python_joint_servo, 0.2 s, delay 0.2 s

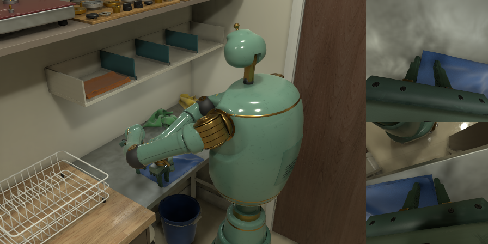R joints 72 -22 -109 57 105 -91 114, 356 147 874, -1 -9 -100, 5 99 -9, 32. L joints 62 25 -78 73 94 -91 -109, 508 138 874, 0 -9 -100, -5 -99 9, 30. Torso joints 414. Base. Camera -548 1148 1919, 54 -69 -48, -79 -61 -1
right.servo_j([1.259, -0.382, -1.896, 0.990, 1.828, -1.589, 1.990])
right.gripper.move(0.032)
left.servo_j([1.090, 0.432, -1.362, 1.272, 1.643, -1.588, -1.902])
left.gripper.move(0.030)
torso.move(0.414)
base.move(0.000, 0.000, 0.000)

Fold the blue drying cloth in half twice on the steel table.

right.servo_j([1.263, -0.366, -1.899, 1.019, 1.824, -1.586, 2.002])
right.gripper.move(0.023)
left.servo_j([1.089, 0.420, -1.360, 1.261, 1.649, -1.585, -1.912])
left.gripper.move(0.023)
